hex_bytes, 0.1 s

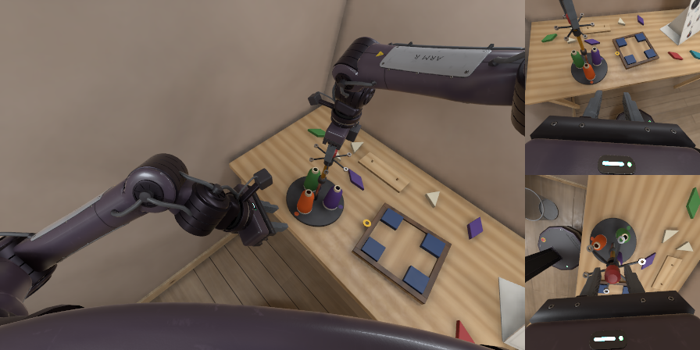R 200 540 454, 0 100 -1, 52 1 85, 42. L 32 499 228, 60 75 27, 40 0 -91, 37. Base. Camera 831, 0 82 57, 100 0 0

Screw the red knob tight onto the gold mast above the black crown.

7FE8027F87EE80C58E9E8800800800800800800A8C800800800
